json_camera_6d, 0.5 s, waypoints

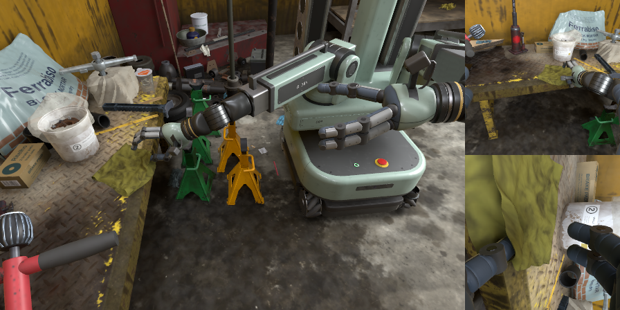R -262 -12 819, -89 37 25, -44 -63 -63, 45, tips 0 -31 145, 12 31 147, -12 30 146. L 158 -74 460, -96 2 29, 20 -67 71, 126, tips 0 75 145, 12 -74 147, -12 -74 147. Camera 1024, -4 -73 -68
{"right": {"position": [-0.262, -0.012, 0.819], "rotation": [0.077, 0.676, -0.732, -0.444, -0.634, -0.633], "gripper": 0.045, "thumb": [0.000, -0.031, 0.145], "index": [0.012, 0.031, 0.147], "middle": [-0.012, 0.030, 0.146]}, "left": {"position": [0.158, -0.074, 0.460], "rotation": [-0.213, -0.741, -0.637, 0.202, -0.671, 0.713], "gripper": 0.126, "thumb": [0.000, 0.075, 0.145], "index": [0.012, -0.074, 0.147], "middle": [-0.012, -0.074, 0.147]}}

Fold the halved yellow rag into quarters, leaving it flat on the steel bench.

{"right": {"position": [-0.268, -0.011, 0.820], "rotation": [0.077, 0.676, -0.733, -0.444, -0.635, -0.632], "gripper": 0.036, "thumb": [0.000, -0.026, 0.145], "index": [0.012, 0.026, 0.147], "middle": [-0.012, 0.025, 0.146]}, "left": {"position": [0.158, -0.074, 0.460], "rotation": [-0.213, -0.741, -0.637, 0.202, -0.671, 0.713], "gripper": 0.126, "thumb": [0.000, 0.075, 0.145], "index": [0.012, -0.074, 0.147], "middle": [-0.012, -0.074, 0.147]}}
